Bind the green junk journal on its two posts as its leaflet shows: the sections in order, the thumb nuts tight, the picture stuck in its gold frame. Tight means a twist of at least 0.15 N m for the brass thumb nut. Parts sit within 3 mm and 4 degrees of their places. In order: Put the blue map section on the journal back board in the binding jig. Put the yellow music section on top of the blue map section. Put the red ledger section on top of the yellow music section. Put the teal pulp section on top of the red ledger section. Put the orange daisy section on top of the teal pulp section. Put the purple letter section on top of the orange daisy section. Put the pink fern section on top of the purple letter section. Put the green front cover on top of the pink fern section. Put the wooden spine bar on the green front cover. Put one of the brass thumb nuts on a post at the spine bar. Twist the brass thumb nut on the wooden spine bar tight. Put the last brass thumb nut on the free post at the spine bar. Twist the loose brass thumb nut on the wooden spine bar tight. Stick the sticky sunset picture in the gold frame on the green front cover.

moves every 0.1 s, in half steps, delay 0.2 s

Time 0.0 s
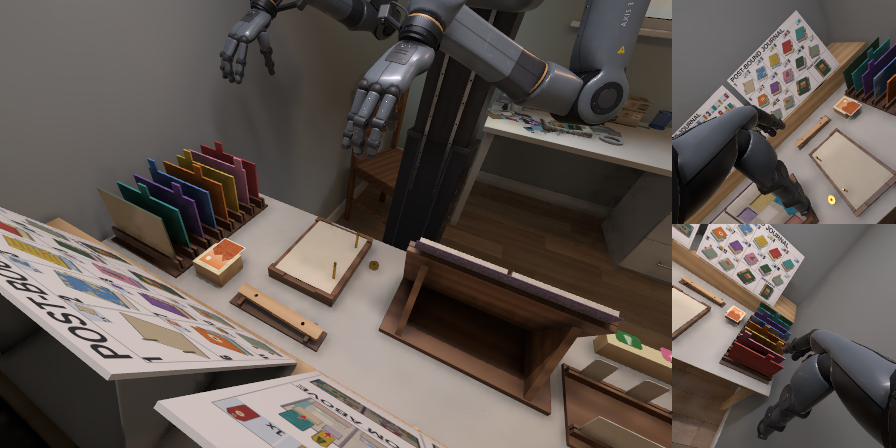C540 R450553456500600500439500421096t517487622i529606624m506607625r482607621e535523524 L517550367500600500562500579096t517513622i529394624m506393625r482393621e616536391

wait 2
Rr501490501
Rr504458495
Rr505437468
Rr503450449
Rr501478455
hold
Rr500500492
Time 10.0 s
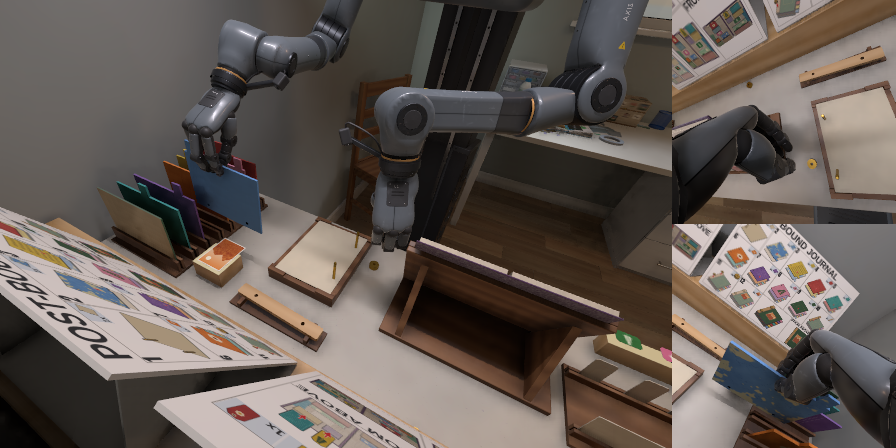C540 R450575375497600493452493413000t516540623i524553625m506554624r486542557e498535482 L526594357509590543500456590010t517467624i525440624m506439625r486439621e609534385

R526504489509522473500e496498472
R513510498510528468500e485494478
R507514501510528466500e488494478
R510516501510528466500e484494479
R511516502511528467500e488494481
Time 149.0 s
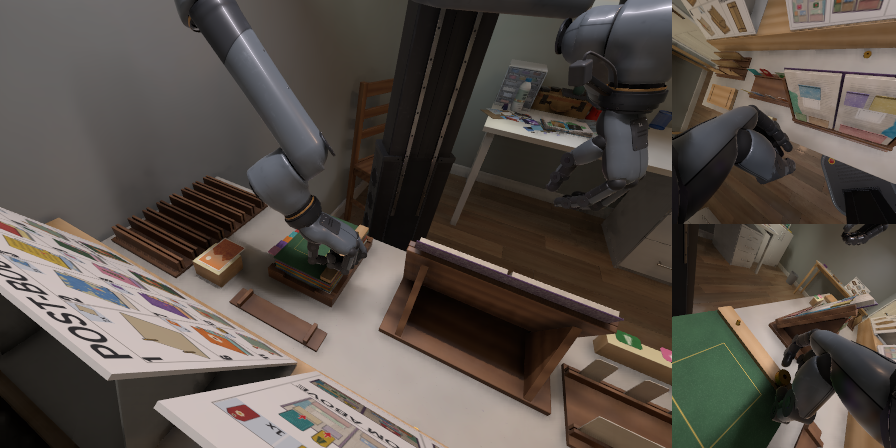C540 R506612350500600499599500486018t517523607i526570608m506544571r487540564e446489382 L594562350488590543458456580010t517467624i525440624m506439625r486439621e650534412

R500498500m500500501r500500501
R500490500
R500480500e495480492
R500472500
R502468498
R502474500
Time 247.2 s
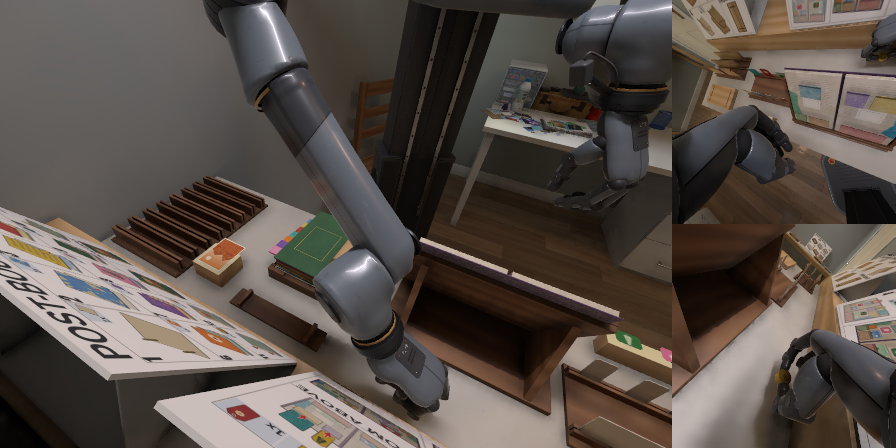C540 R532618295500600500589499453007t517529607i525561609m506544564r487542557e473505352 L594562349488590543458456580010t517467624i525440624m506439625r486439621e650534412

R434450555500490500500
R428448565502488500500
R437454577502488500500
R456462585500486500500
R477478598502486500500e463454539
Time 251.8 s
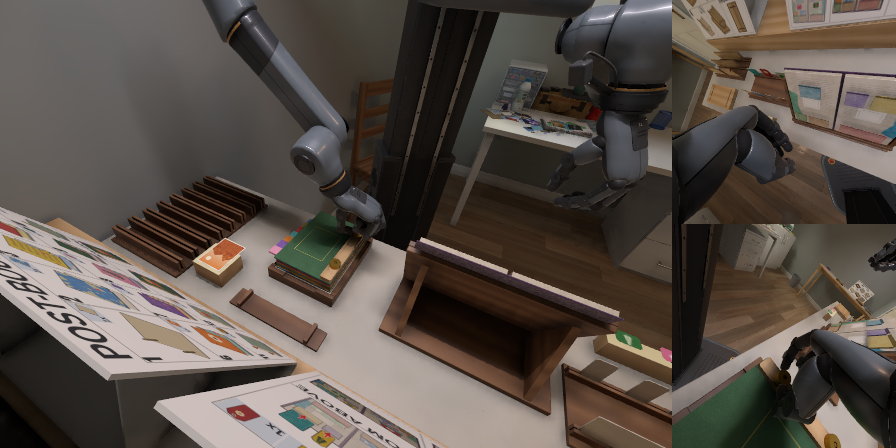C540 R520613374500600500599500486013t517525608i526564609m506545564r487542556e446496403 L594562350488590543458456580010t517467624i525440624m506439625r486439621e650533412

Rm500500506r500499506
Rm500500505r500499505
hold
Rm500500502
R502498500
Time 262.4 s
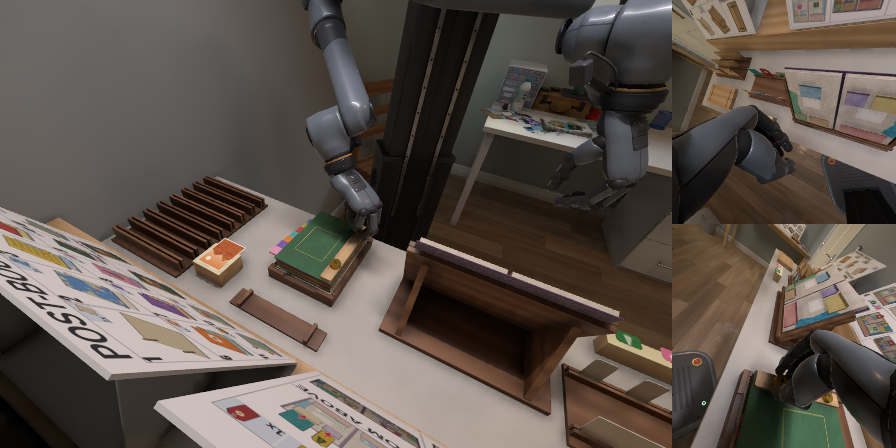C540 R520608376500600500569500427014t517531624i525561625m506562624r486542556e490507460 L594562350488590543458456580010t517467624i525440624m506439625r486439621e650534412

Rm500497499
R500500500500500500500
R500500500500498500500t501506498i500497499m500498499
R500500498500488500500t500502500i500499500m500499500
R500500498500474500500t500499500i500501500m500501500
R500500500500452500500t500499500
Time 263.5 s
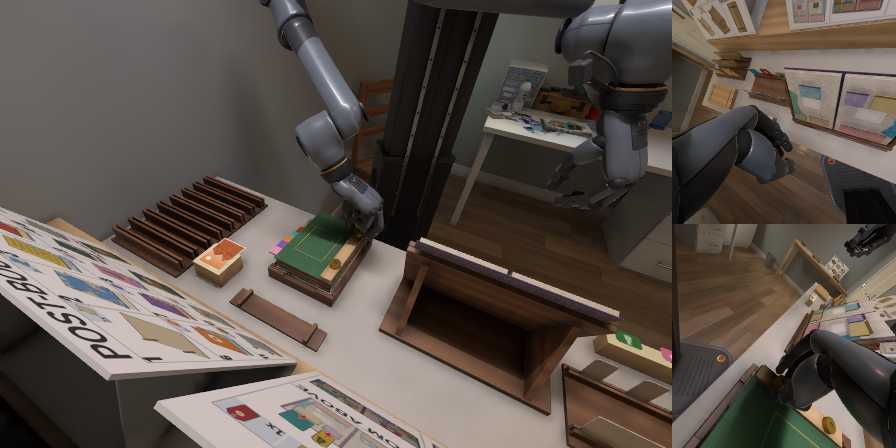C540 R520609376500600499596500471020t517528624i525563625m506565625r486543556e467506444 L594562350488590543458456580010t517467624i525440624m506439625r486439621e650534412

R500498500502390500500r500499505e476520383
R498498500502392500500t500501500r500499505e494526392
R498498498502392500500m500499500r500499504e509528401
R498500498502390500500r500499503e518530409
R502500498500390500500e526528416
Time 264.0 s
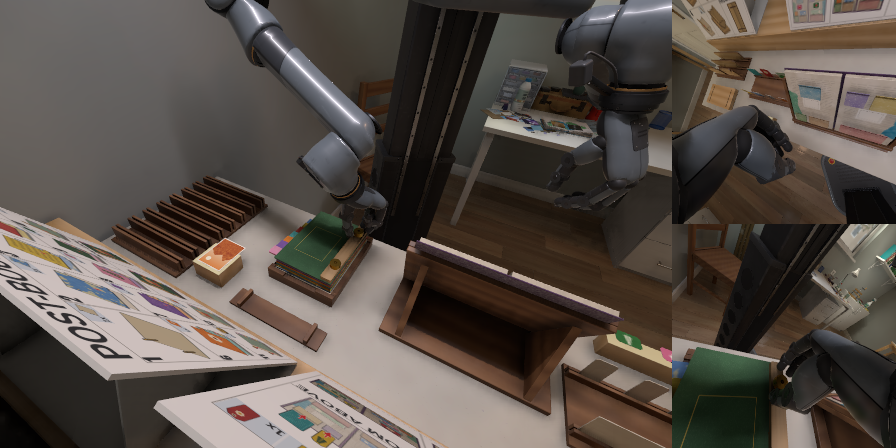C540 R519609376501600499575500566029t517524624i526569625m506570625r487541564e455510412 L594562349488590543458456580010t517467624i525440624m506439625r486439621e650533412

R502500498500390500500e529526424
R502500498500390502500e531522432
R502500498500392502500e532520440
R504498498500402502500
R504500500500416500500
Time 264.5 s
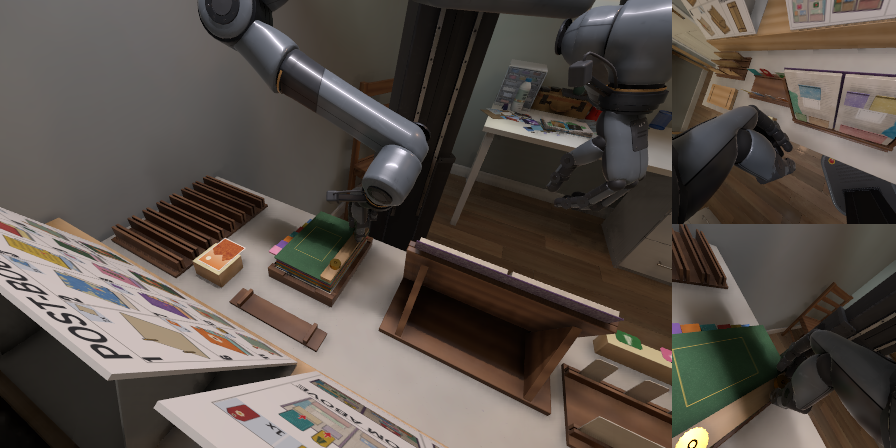C540 R518609375501600500483500598028t517524624i526569625m506569625r487540567e461517390 L594562349488590543458456580010t517467624i525440624m506439625r486439621e650533412

R504500500500440500500
R502500500500464500500
R502500500500484500500
hold
hold
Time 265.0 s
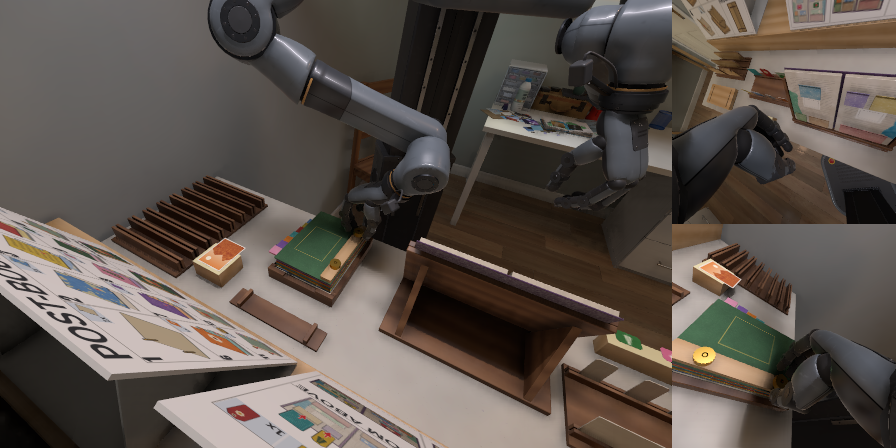C540 R519609375500600500425500566028t517524624i526569625m506569625r487540567e466519381 L594562350488590543458456580010t517467624i525440624m506439625r486439621e650533412

R500500500500500500500
Rt500504500i500496500m500497500
R498500502t500506500i499494500m500494500
Rt500506500i499494500
R498500502500506500500t500506500i499494500m500494500
R498500500500516500500t500503499i500498499m500499499
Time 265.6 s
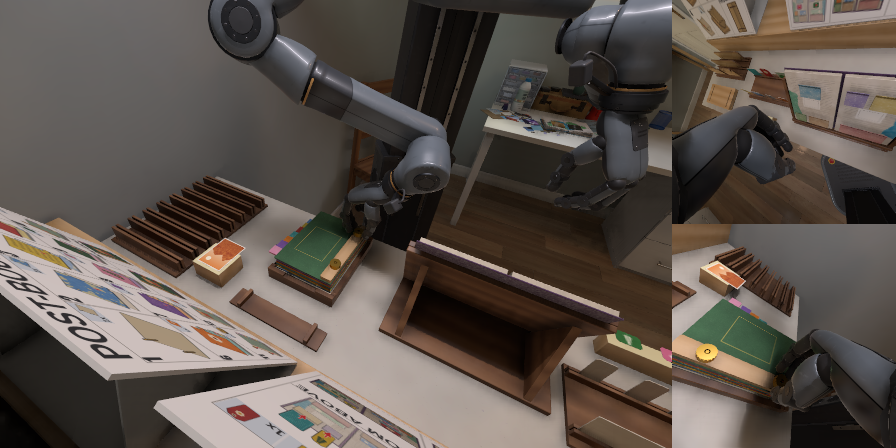C540 R519609375501600500424500565022t517527624i525566625m506566625r487540567e466519380 L594562350488590543458456580010t517467624i525440624m506439625r486439621e650533412

R498500500500530500500t501507498i500498499m500498499r500500498
R498500500500544500500t501511497i500497499m500497498r500500497
R496498502500560500500i500497499
R496498502500574500500t502511497i500495498m500495498r500500497e483494539
R498500502502586500500r500500497e479492550
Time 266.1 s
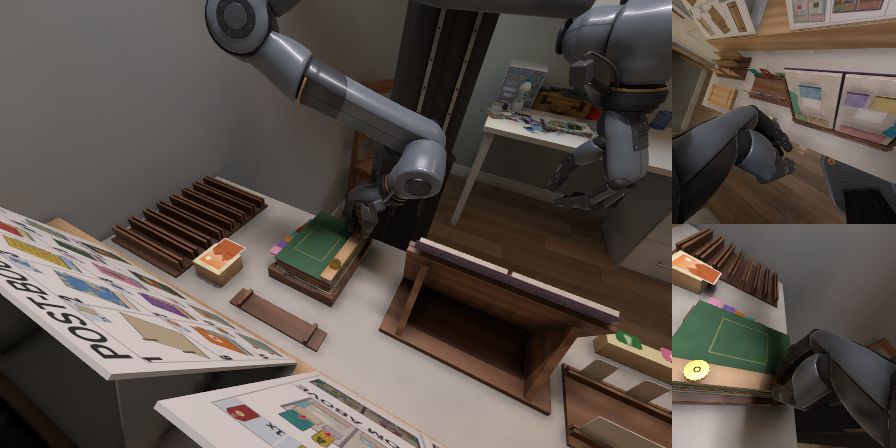C540 R518609375501600500444500583015t516531624i525562625m506562624r487540564e465518383 L594562349488590543458456580010t517467624i525440624m506439625r486439621e650533412

R498500504502594500500r500500497
R498498504500596500500r500500497
R500498504500596500500t502511497i500495499
R500500504500598500500r500501497
R500500504500598500500e481476579
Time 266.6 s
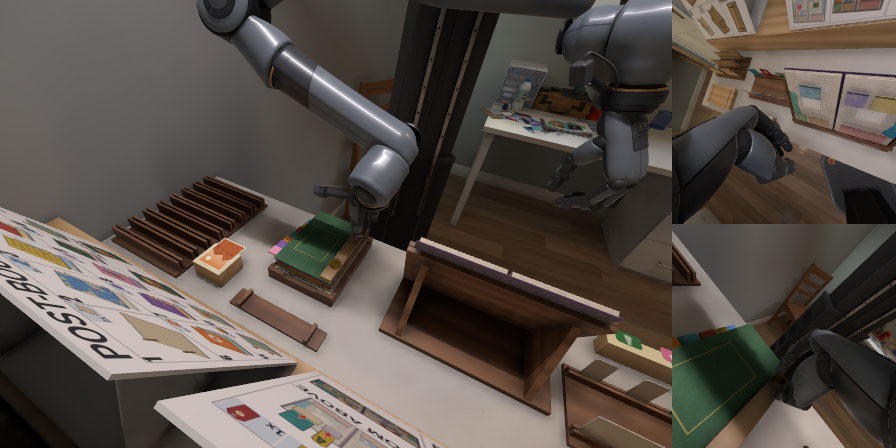C540 R518609375500600500524500597014t516531624i525561624m506562624r487540560e459515396 L594562349488590543458456580010t517467624i525440624m506439625r486439621e650533412

R500498504500596500500e490476587
R502498502500596500500r500501499
R502500502500598500500
R502500502498598500500
R504500502498596500500e540484613
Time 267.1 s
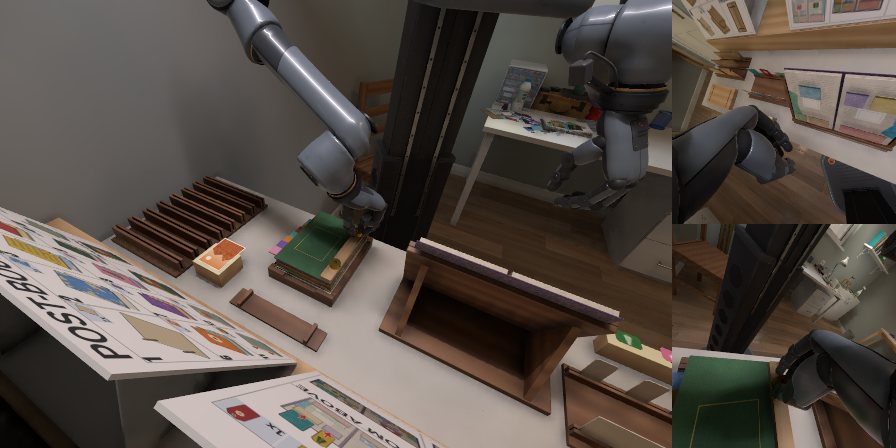C540 R519609376500600501591500541014t516531623i525561624m506562624r487542557e455509416 L594562349488590543458456580010t517467624i525440624m506439625r486439621e650533412

R504498502498596500500e567494622
R504498500498592500500e589500620
R502500500498582500500e610504609
R502500498498568500500
R502500498498554502500
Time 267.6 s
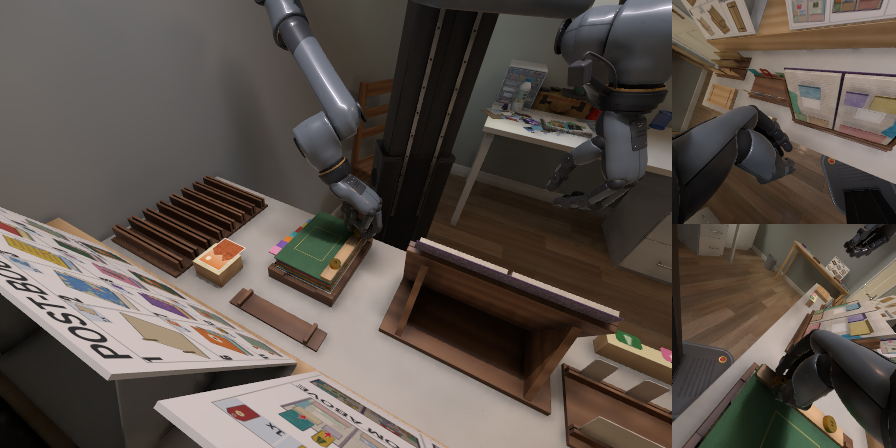C540 R519609376501600501590500456014t516531623i525561624m506562624r487542557e468506446 L594562350488590543458456580010t517467624i525440624m506439625r486439621e650534412

R502500498500536502500
R500500498500522500500
hold
hold
hold
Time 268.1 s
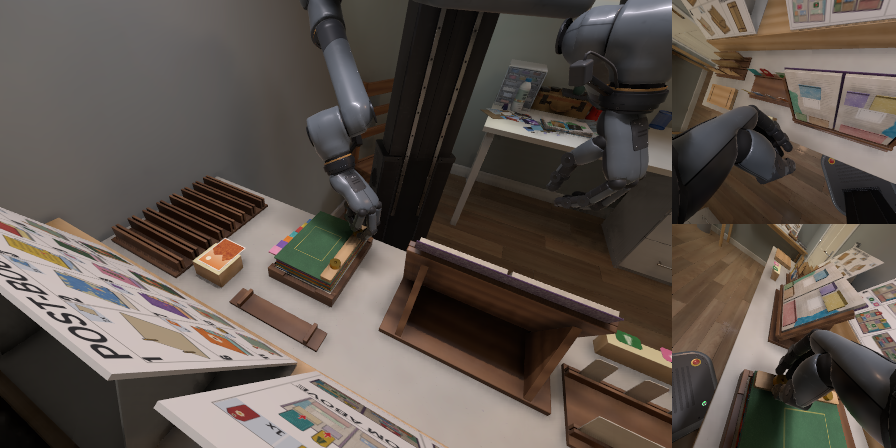C540 R519609376501600500567500426014t517531623i525561624m506562624r487542557e490506460 L594562350488590543458456580010t517467624i525440624m506439625r486439621e650533412

R502500498500490500500t501505499i500497499m500498499
R502500498500474500500t499500500i500499500m500499500
R502500498498450500500t500499500i500501500m500501500
R500500500500428500500t500499500i500502500m500502500e376496414
R498500500500410500500t500499500i500503500m500503500e373494381
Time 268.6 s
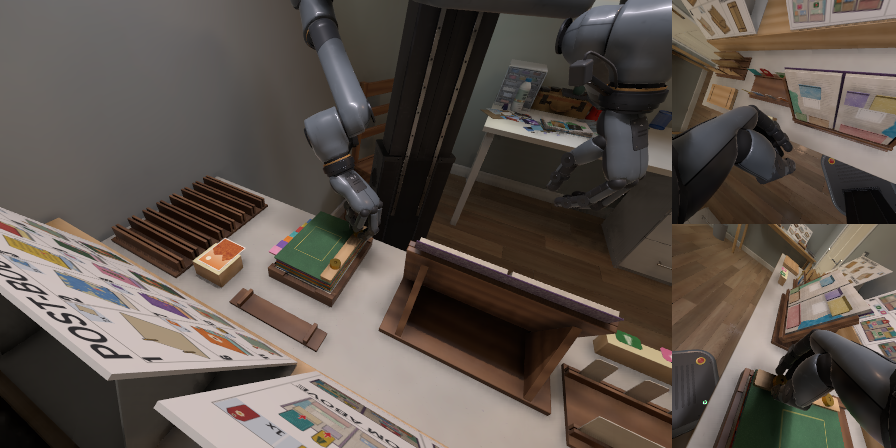C540 R520609376500600500577500436016t517529624i525561624m506562624r487542557e485506458 L594562350488590543458456580010t517467624i525440624m506439625r486439621e650533412

R498500500500398500500t500498499i500504500m500503500e390496361
R496500498502392500500t499496499i501506500m500505500r500499504e422504359
R496500498502390500500t499496499r500498506e455514371
R498498498502390498500t500497500r500498506e480520383
R498498500502390500500t500499500r500500505e499526394
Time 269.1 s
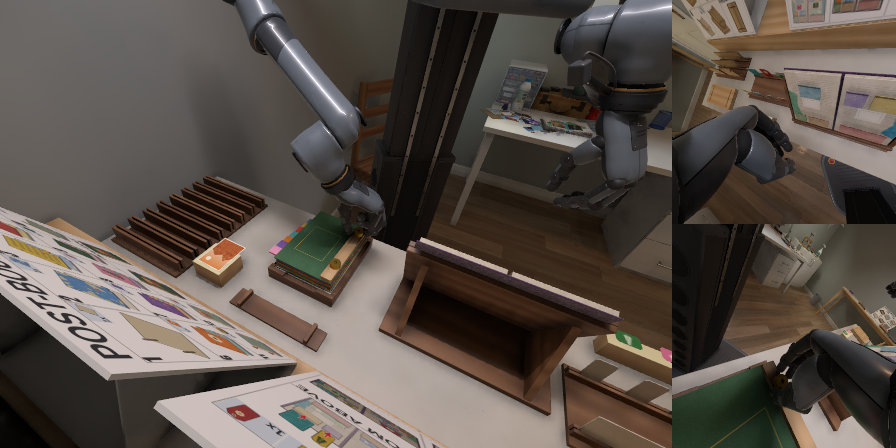C540 R519609376500600499598501520025t517526623i525567624m506567624r487541559e456506428 L594562349488590543458456580010t517467624i525440624m506439625r486439621e650534412

R500498498502390500500r500500504e511530403
R500500498502392500500
R500500498502392500500
R500500498500390502500
R502500498500390502500
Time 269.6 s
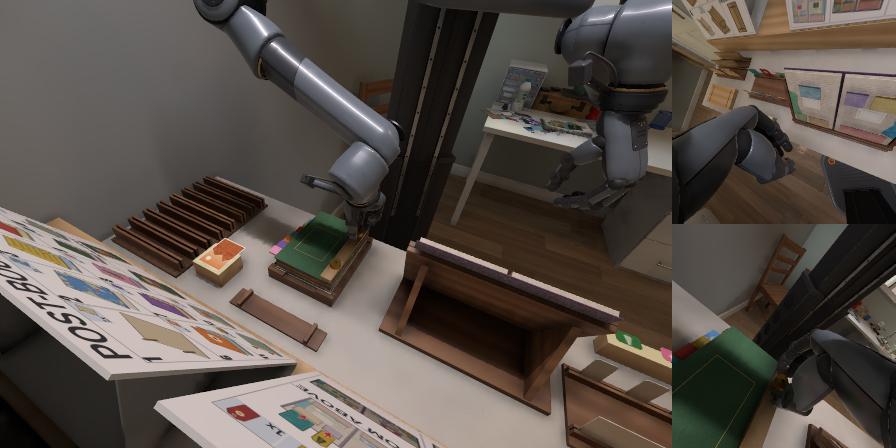C540 R518609376501600500534500594029t517524623i526569624m506569624r487540566e456512400 L594562350488590543458456580010t517467624i525440624m506439625r486439621e650533412

R504500498500392500500
R504500498500402500500
R504498500500416502500
R504500500500440502500e519510481
R502500500500464500500
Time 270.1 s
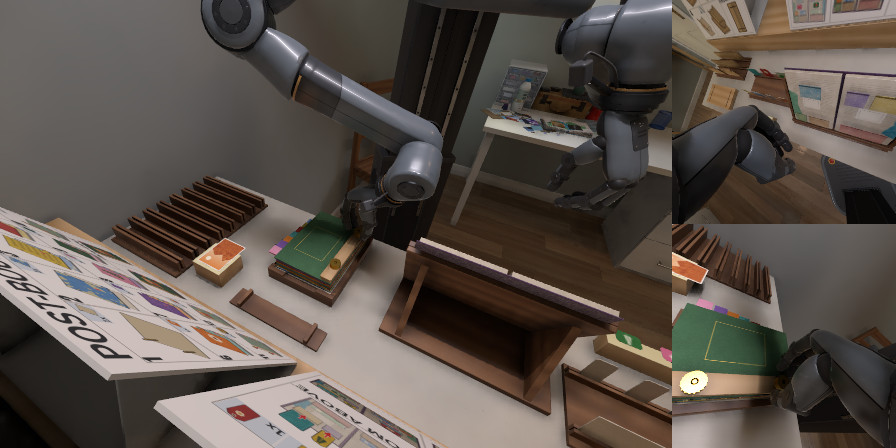C540 R518609375501600500441500581029t517524623i526569624m506569624r487540566e464517383 L594562350488590543458456580010t517467624i525440624m506439625r486439621e650533412

R500500502500484500500
hold
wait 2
Rt500504500i500495500m500496500
R502500500t500510500i499491500
Ri500496500m500496500
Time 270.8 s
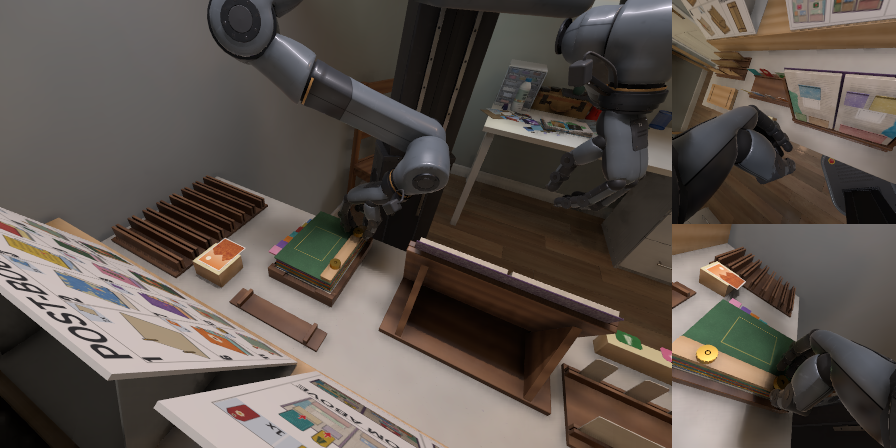C540 R518609375500600500424500565029t517524623i526569624m506569624r487540566e466518380 L594562350488590543458456580010t517467624i525440624m506439625r486439621e650533412

Rt500503500i500495500m500496500
Rt500497500m500496500
Rt501502500i500499500m500500499
Rt501507498i500499499m500499499r500500499
Rt501512497i500498499m500498499r500500497
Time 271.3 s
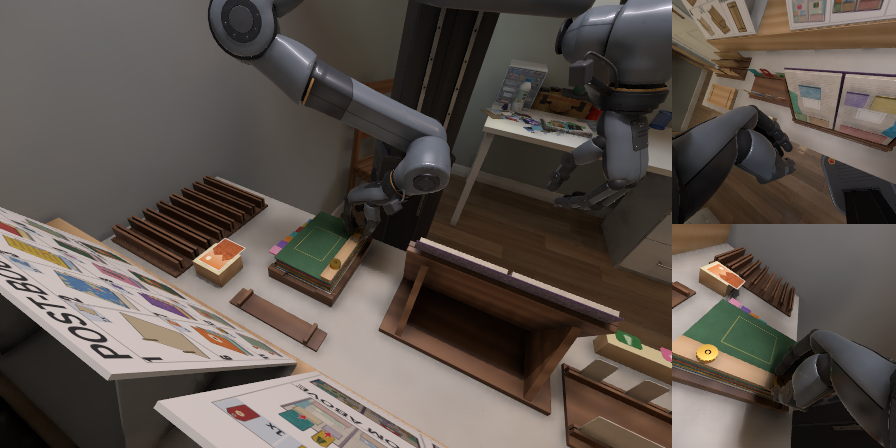C540 R518609375500600501424500565017t516529623i525561625m506563625r487540566e466518380 L594562350488590543458456580010t517467624i525440624m506439625r486439621e650533412

R500500500500502500500t501509497
R498500502500510500500t501506498r500500497
R496500502500522500500t501505499r500500497
R496500502500536500500r500500497
R498500502500552500500m500498499r500500497
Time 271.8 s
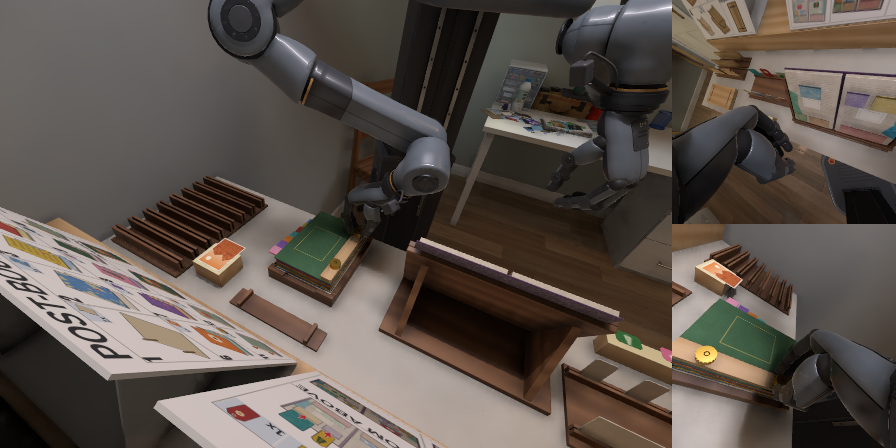C540 R519609375500600500426500567015t517531623i525562624m506564624r487540563e466518380 L594562349488590543458456580010t517467624i525440624m506439625r486439621e650533412

R498500502500568500500t501508498r500500497
R498500502500580500500t501509498m500498499r500501498
R498500502500590500500t501510498i500497499m500497499r500501498
R500500502500596500500e472484558
R500498504500596498500i500496499m500496499r500501499e472482564
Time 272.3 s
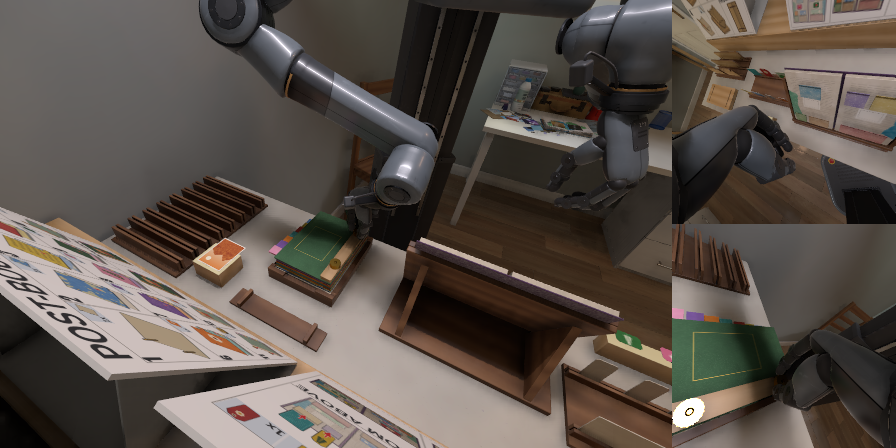C540 R518609375500600500479500598015t516531623i525561624m506564624r487541558e462517387 L594562349488590543458456580010t517467624i525440624m506439625r486439621e650533412

R500500504500596498500e475478568
R500500502500596500500r500501499e479474572
R502500502500596500500e483474577
R502500502500596498500e490474583
R502500502500596498500e498474588
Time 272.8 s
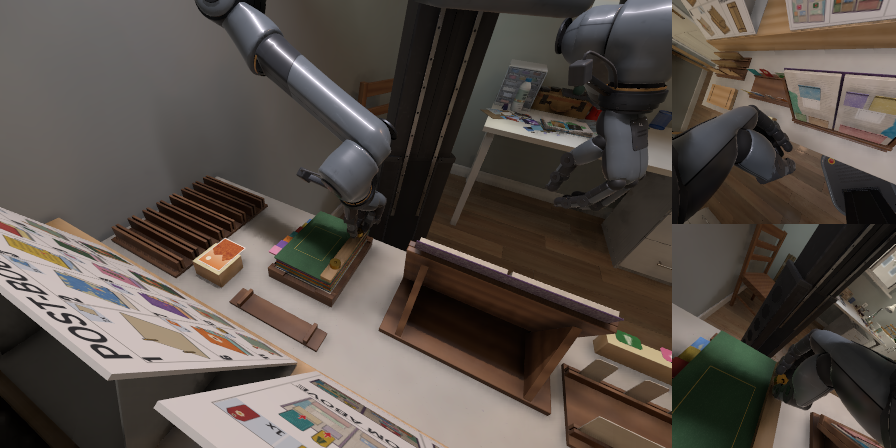C540 R518609376500600500565500576014t516532623i525561624m506564624r487542557e455511404 L594562349488590543458456580010t517467624i525440624m506439625r486439621e650533412

R504500502498596500500e511478595
R504500500498596500500e525484604
R504500498498596500500e548490615
R504500498498592500500e575498621
R504500498498586500500e601504619
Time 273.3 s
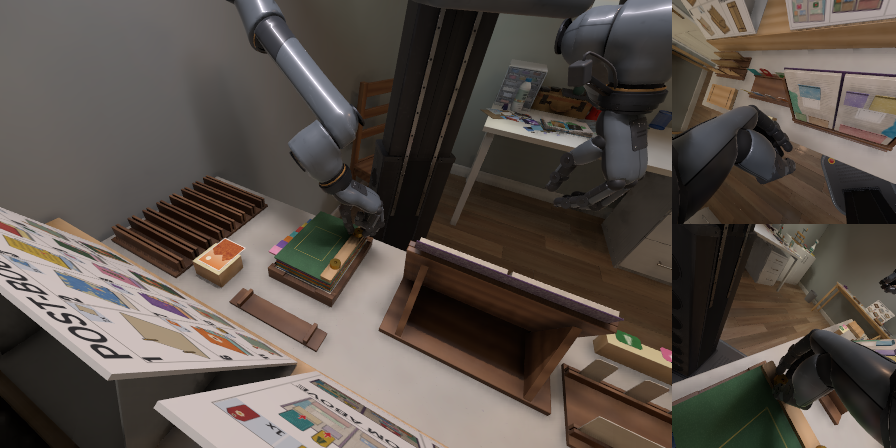C540 R519609376500600501600500505014t516532623i525561625m506564624r486542556e456505429 L594562350488590543458456580010t517467624i525440624m506439625r486439621e650533412

R504500498498574502500
R502500498498560502500
R500500498498544502500
R500500498500528502500t502507498r500501500
R498500498500514500500t502505499i500497499m500497499
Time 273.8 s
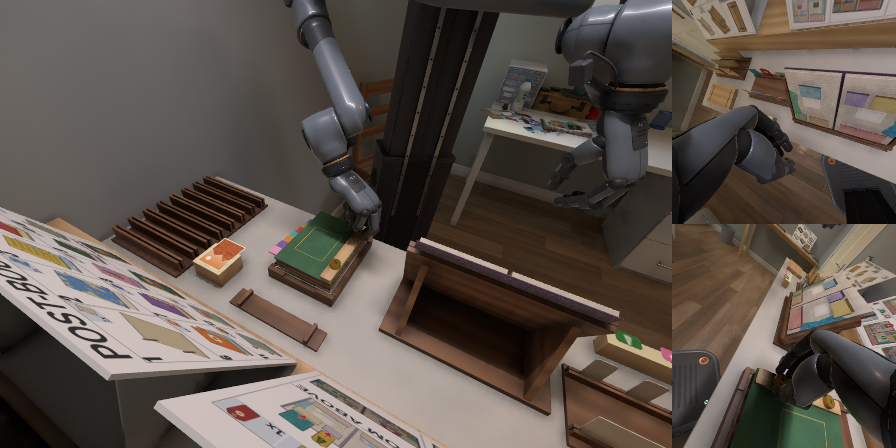C540 R519609376501600500574500432014t516532623i525562625m506564624r486542556e481506456 L594562350488590543458456580010t517467624i525440624m506439625r486439621e650533412

hold
Rt501506498i500496499
Rt500507498m500496499
Rt500508497i500494498m500496498
R500500500500494500500t500504499i500497499m500498499
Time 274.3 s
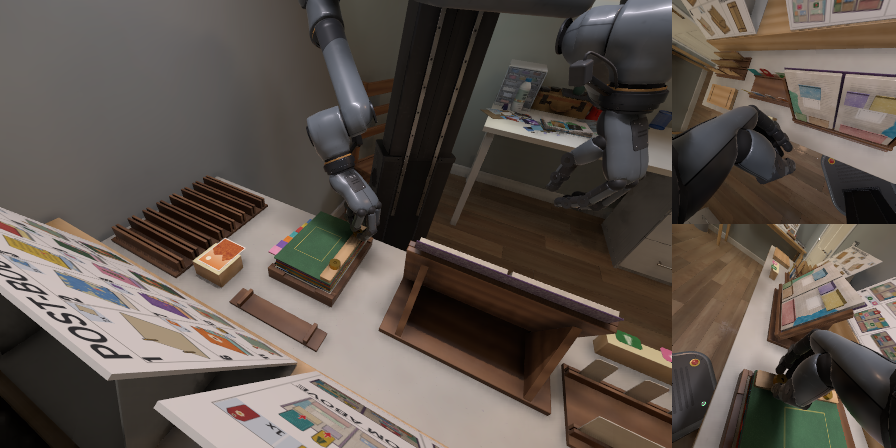C540 R519609376501600500567500426014t517532623i525562625m506564624r486543556e489506460 L594562350488590543458456580010t517467624i525440624m506439625r486439621e650533412

R500502500500484500500t500499500i500501500m500500499
R502502500500464500500m500501500
R502500500500438500500t500498500i500502500m500502500e387496428
R500500500500416500500t500498500i500503500m500502500e368492389
R498500498500402498500t500497500i500503500m500503500e374492360
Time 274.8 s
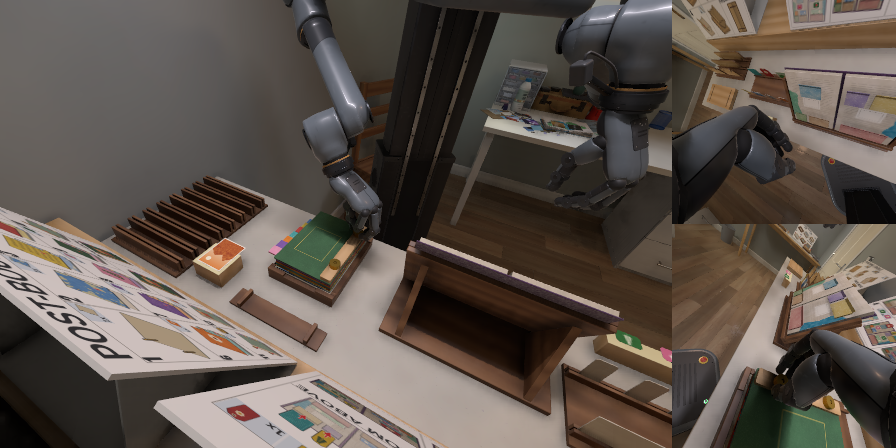C540 R519609376500600500580500441017t517531623i525563625m506565624r486543556e481506456 L594562350488590543458456580010t517467624i525440624m506439625r486439621e650533412

R496500498500394500500t500495500i500505500m500504500r500498504e405496352
R496500498502390500500t500495500r500497506e442506364
R498498500502390500500t500497500r500498507
R500498500502392498500r500499506
R500498500502392500500
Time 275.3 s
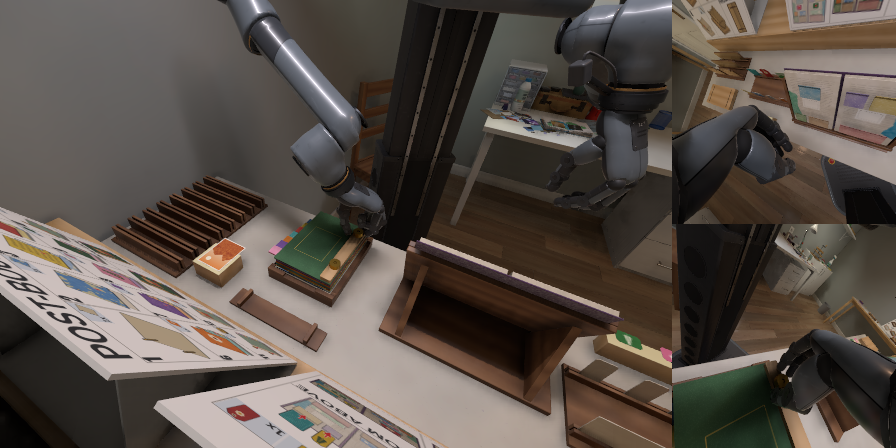C540 R519609376500600499598501521027t517525623i525568625m506569624r487541560e454505423 L594562349488590543458456580010t517467624i525440624m506439625r486439621e650533412

R500498500502390500500r500500502
R500500498502390500500r500500501
R502500496502390500500r500500501
R502500498500390502500e538530435
R504500498500390502500e536526445
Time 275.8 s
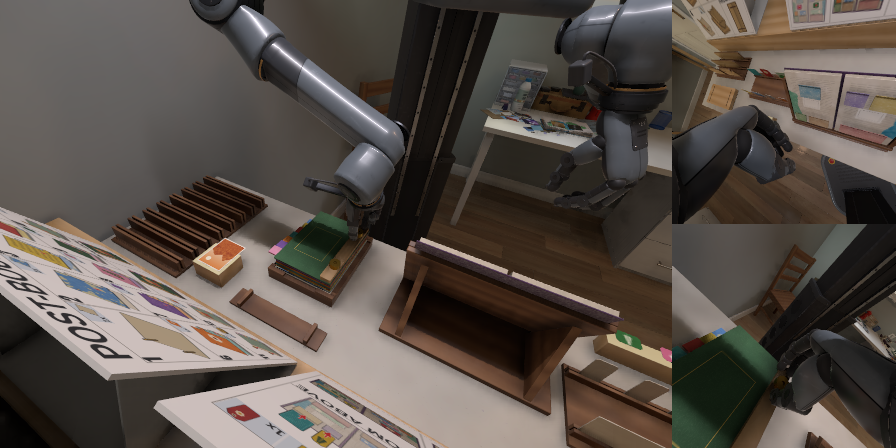C540 R518609376501600500524500597029t517524623i526569625m506570624r487540566e456512396 L594562350488590543458456580010t517467624i525440624m506439625r486439621e650533412

R504498500500396500500
R504498498500408500500
R504500498500428500500
R502500500500452502500
R502500502500474502500
